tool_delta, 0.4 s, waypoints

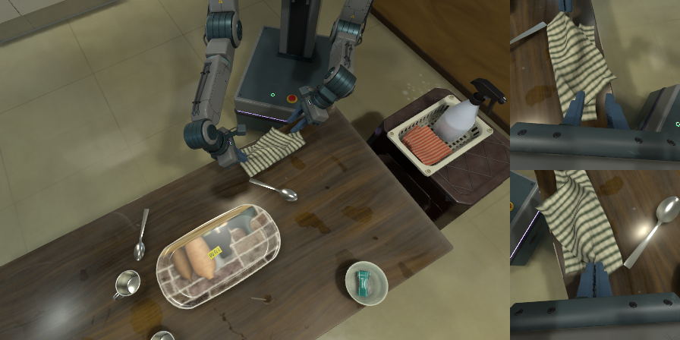R -66 870 463, 47 88 13, 27 0 -96, 2. L 96 856 573, -56 82 -13, -24 -1 97, 30. Camera 1418, -3 90 43, 100 3 0

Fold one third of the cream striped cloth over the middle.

R499500501500500499498 L520529545500517525508
